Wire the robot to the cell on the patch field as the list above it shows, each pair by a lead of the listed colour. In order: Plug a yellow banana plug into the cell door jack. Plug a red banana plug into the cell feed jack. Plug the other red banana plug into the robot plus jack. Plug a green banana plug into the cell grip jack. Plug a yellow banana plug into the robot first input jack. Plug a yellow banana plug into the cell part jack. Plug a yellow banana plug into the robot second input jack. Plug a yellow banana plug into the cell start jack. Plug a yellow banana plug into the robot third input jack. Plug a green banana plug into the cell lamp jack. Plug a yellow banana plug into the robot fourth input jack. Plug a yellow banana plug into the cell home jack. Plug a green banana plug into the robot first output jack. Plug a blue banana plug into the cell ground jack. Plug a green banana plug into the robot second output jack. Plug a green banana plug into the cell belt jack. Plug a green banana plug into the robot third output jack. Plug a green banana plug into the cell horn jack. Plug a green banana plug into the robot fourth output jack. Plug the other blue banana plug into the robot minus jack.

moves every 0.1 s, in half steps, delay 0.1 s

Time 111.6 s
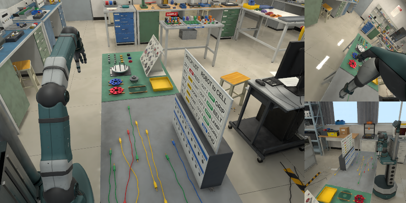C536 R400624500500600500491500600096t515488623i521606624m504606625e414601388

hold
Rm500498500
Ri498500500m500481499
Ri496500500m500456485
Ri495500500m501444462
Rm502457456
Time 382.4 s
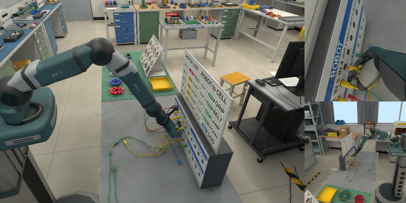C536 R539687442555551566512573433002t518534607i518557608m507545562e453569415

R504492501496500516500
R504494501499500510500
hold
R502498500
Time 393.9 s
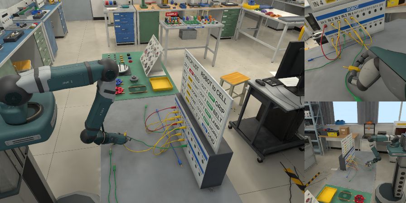C536 R462709446527559576589514457002t518534606i518557608m507545563e453595432

R517440438525540524500
R520438434527544524500
R526442433527546524500t500507497i501493497
R549448430525548524500t501508496i502492496
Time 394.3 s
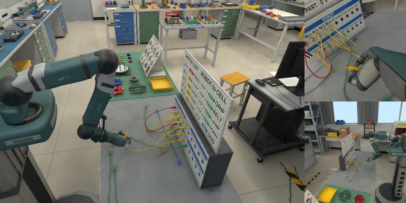C536 R467696434541550576569538438002t518534606i518557608m507545563e455579421

R575454432523546522500t501509495i502491495
R600470440519542519500t501510495i502490494
R616486452514534516500t501511494i502489493
R625498462510526516500
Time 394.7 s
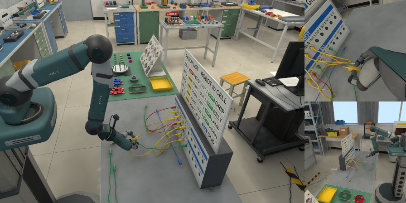C536 R486690422556546569543555428002t518534606i520557608m507545563e452564409

R628502468508522513500
R628508470506520511500i498490494
R629514475506516511500
R618528481504512511500
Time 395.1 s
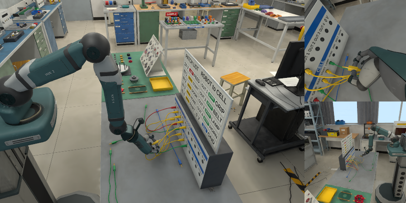C536 R512691417561547564527563427002t518534606i521556608m507545563e453564404

R600538491503508508500
R579548497501504504500
R564552501
R554554504500500502500
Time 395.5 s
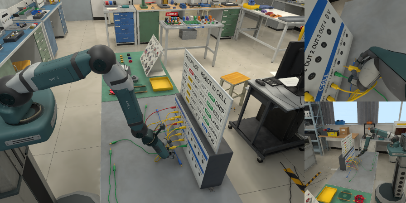C536 R530700417562549562522565427002t518534606i520557608m507545563e458576404

R549552507
R539544508
R528534504
R516520500
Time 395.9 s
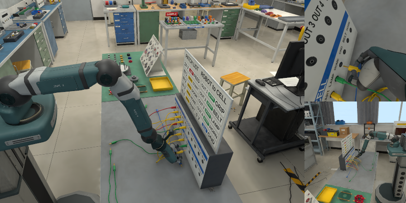C536 R539709419561549562522565427002t518534606i520557608m507545563e460587404

R510510499t501508496i500493496
Rt501505497i499495497
hold
Rt501505498
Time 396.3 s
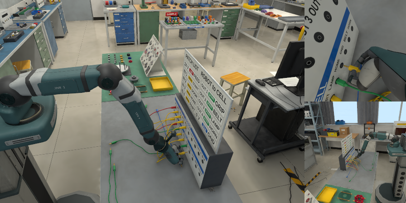C536 R540711419561549562522565427002t519534606i518557608m507545563e460589404

hold
hold
R502500500494492499500
R504500501488486496500t500506497i501494497
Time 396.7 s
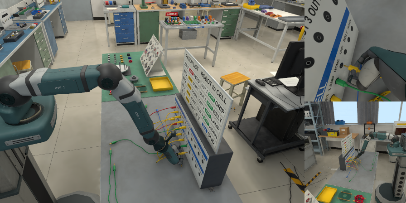C536 R540711419560550563523564427002t519534607i518557608m507545563e460589404

R506500501488486496500t500507497
R508500501492492497500i501493497
R508500501
R506504501
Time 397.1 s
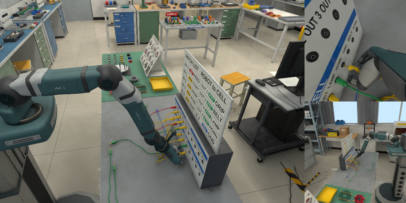C536 R541711419557552564530559425002t519534607i518557608m507545563e460590404

R504506501500500500500
R504506501
R506506501
R508504501500500502500
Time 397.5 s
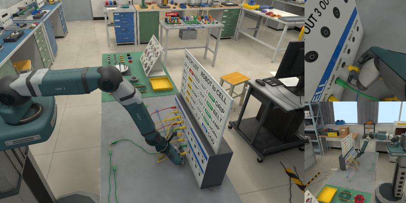C536 R542712419557552564530559425002t519534607i518557608m507545563e461592404

R506500501499500508500
R504492501498500516500
R502488500497498522500
R502488502497498524500t501508496
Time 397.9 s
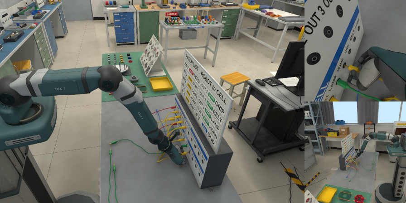C536 R543711419551558563524561425002t519534607i518557608m507545563e460590404

R502490500497500520500
R504492501498500516500t501510495i502491495
R502496500499500510500t500511494i502490494
R502498500t500510495i502491495
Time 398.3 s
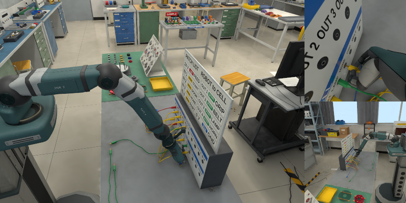C536 R543710419544564563517563424002t519534607i519556608m507545563e460589404

Rt500511494i502490494
Rt500508496i501493496
hold
R504498501
R508498501500500498500t500509496i501492496
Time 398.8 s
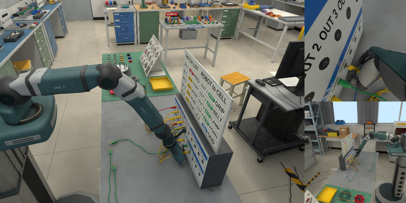C536 R543710419544564563517563424002t519534607i518557608m507545563e460589404

R514498502t501510495i502491495
R516498504501498496500t501511494i502490494
R517498507t501513493i502488493
R519498507t502515492i503487492
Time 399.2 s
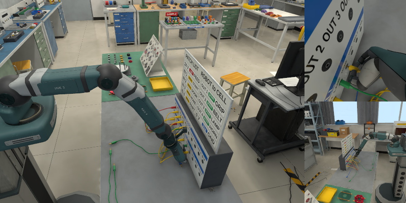C536 R545710420544564563518562424002t519534607i518557608m507545563e460590404

R519494507t502516491i502484490
R519492505t503517490i499482487
R516498502i503482489
R514500500
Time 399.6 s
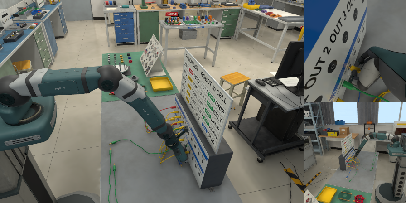C536 R547710420544564563518562424001t517535606i518558608m507545563e461592404

hold
R510500503
hold
R510496503
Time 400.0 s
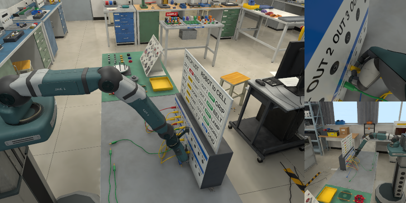C536 R548710420544564563519562424001t517535606i518557608m507545563e461592404

R506496503
R498498500
R496498499500500500500
R496498499
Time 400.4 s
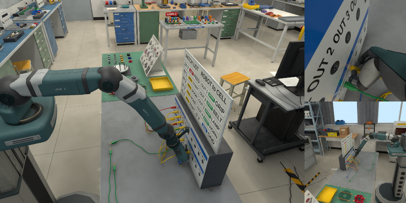C536 R547710420545564563519562424001t518535606i518557609m507545563e461592404

hold
hold
Rt502509495i502491495
Rt499500500i500499500
Rt500498500i500502500
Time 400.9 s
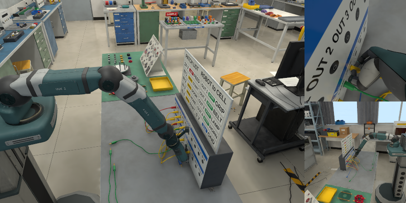C536 R547710420544564563519562424002t518534607i519557609m507545563e461592404

Rt500495502i499504500
Rt499491501i498511499m500499503
Ri499511498m500499507
Rt499496500i499507499m500499509
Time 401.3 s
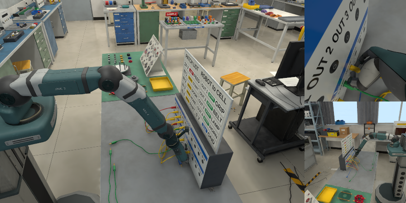C536 R547710420544564563519562424014t517527608i517567608m507544565e461591404

Rt500500499i500501500
R491494495500500498500m500500505
R475480488501502494500
R454462485499500492500
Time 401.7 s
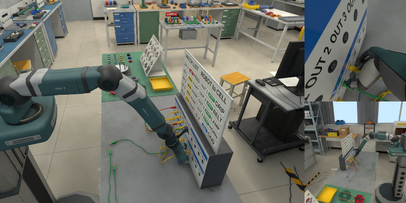C536 R545708419546563563519562424014t517526607i517568608m507543573e460588404

R437448491497496492500
R423440503495488491500m500500501
R412436519493482491500
R407432531491478491500
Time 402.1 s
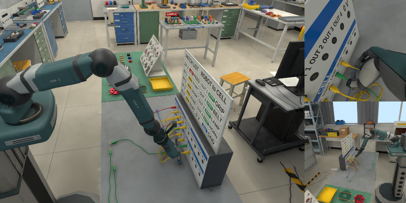C536 R530697419546562564529558424014t517527607i517568608m507543574e456571404

R404426536491478493500
R406426545491474493500
R411428556491470491500
R426440578490466488500
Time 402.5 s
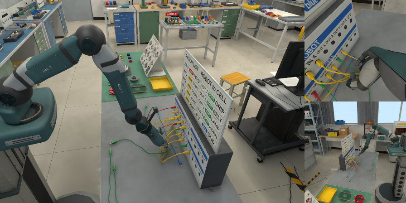C536 R511682427538563567545551427014t517527607i517568608m506543574e446553408

R445458601490460486500
R462478622490458484500
R473492631492456485500
R478500636492458485500
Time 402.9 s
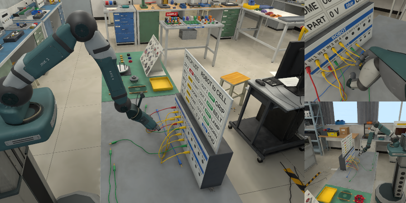C536 R502676448525565572569540440014t517527607i517568608m506543574e441549418

R478502638494458485500
R476504636494460483500
R477508632495460481500
R477510630495462481500
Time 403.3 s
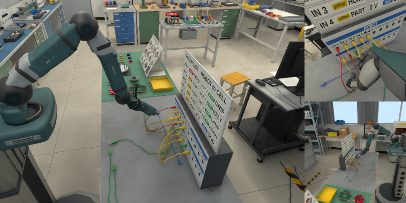C536 R497677475512567574588528461014t517527607i517568608m506543574e438554431

R475506632495464481500
R473510631497464481500
R475518628497466481500
R481538618497470481500
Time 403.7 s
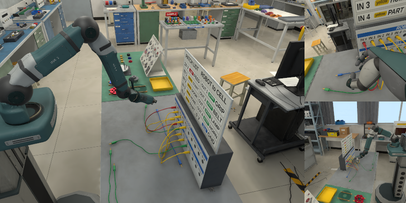C536 R492679500502568573598514483014t517527607i517568608m506543574e435561443

R487566603498474484500
R491588577500482488500
R495598548499488490500
R500602528499492492500
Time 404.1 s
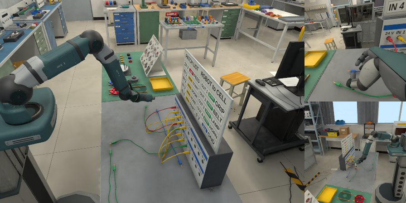C536 R490695517499569572600505497014t517527607i517568608m506543574e436579453

R505606519499494492500
R506596517501496494500
R504572511501498496500
R503544505
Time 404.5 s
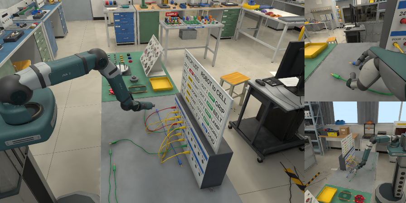C536 R490714521499570572600501501014t517527607i517568608m506543574e437598456

R504520501500500498500
R502506498
hold
hold
hold
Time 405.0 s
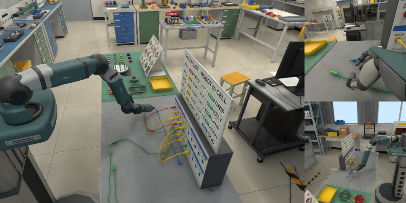C536 R491716521499570572600500501014t517527607i517568608m506543574e437601455

R499508520500498500500i500499499
R498516540500494500500t500502499i501497499m500500499
R494522554500492500500t500501500i500499500m499500500
R492522553500492500500t500503499i500497499m500500499
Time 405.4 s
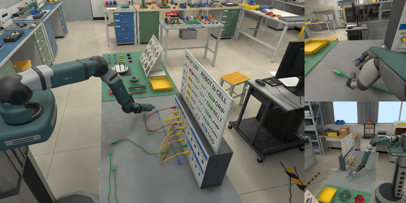C536 R490719527497570572600500504012t517528606i518566607m506543574e435606457

R493522547500494500500t500499500i499500500m500500501
R496520540500496500500t500501499i500498499m500500499
R497520534500496500500t500503499i501496499m500500497
R498522528t500505499
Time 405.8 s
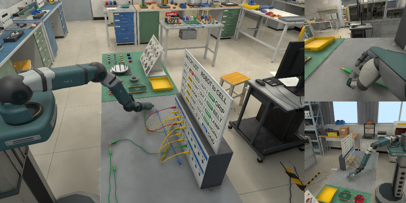C536 R489723536494570571600500508010t517529606i518565607m506543573e432615459

R501522522500498500500t500499501i500501501m500500501
R501520518
R500512512t500497501
R499506504
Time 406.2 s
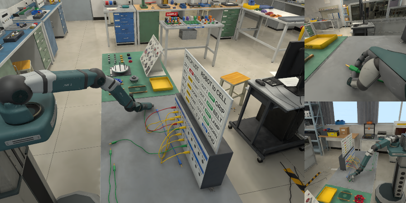C536 R489726540493570571600500509010t518529606i518564607m506543574e430622458

R500506500500500500500
hold
Rt500504500i500496501
hold
hold
